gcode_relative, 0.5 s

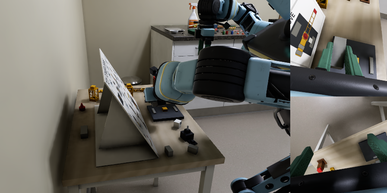R 308 -370 223, 0 0 -100, 0 100 0, 110. L 529 -207 72, 20 -78 -60, -97 -24 0, 23. Base. Camera 546 635 456, 2 -92 -40, -100 -3 1

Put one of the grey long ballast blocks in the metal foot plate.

T2 G91 G1 X-1.7 Y-2.6 Z-20.1 A0.0 B0.0 C-0.3 S0.0
